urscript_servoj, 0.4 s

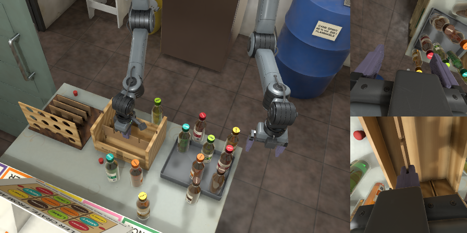R joints 11 -7 -2 62 21 -73 85, 470 -199 965, 0 0 -100, -98 21 0, 3. L joints 22 3 9 80 -1 -102 -8, 552 327 1164, 0 0 -100, 0 -100 0, 94. Torso joints 786. Base. Camera 1204 70 2134, -60 -6 -80, -18 98 6
servoj([0.1969, -0.1168, -0.0395, 1.0848, 0.3649, -1.2686, 1.4908]) # right
rq_move(247) # right
servoj([0.3876, 0.0588, 0.1489, 1.3890, -0.0131, -1.7803, -0.1470]) # left
rq_move(0) # left
set_torso([0.786])
set_base([0.000, 0.000, 0.0000])

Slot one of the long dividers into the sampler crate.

servoj([0.2621, -0.1327, 0.0249, 0.8786, 0.3126, -1.1176, 1.5067]) # right
rq_move(254) # right
